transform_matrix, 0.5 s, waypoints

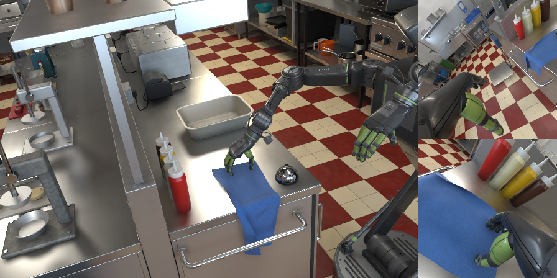R 645 -207 915, 2 -1 -100, 100 -4 2, 69, tips 15 5 124, 21 89 126, 4 89 125, -13 90 121, -27 89 109. L 422 271 1230, 0 0 -100, -100 0 0, 96, tips 15 12 123, 21 -106 124, 4 -106 125, -13 -107 122, -28 -104 102. Camera 1050 969 1836, -20 -83 -52, -94 31 -12
right matrix: 0.037 0.999 0.018 0.645 0.999 -0.037 -0.008 -0.207 -0.007 0.018 -1.000 0.915; gripper: 0.069; thumb: 0.015 0.005 0.124; index: 0.021 0.089 0.126; middle: 0.004 0.089 0.125; ring: -0.013 0.090 0.121; little: -0.027 0.089 0.109
left matrix: 0.001 -1.000 -0.002 0.422 -1.000 -0.001 0.001 0.271 -0.001 0.002 -1.000 1.230; gripper: 0.096; thumb: 0.015 0.012 0.123; index: 0.021 -0.106 0.124; middle: 0.004 -0.106 0.125; ring: -0.013 -0.107 0.122; little: -0.028 -0.104 0.102

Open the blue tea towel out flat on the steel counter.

right matrix: 0.038 0.999 0.021 0.645 0.999 -0.038 -0.008 -0.207 -0.007 0.021 -1.000 0.913; thumb: 0.017 0.005 0.125; little: -0.027 0.091 0.109
left matrix: 0.002 -1.000 -0.001 0.422 -1.000 -0.002 0.001 0.271 -0.001 0.001 -1.000 1.230
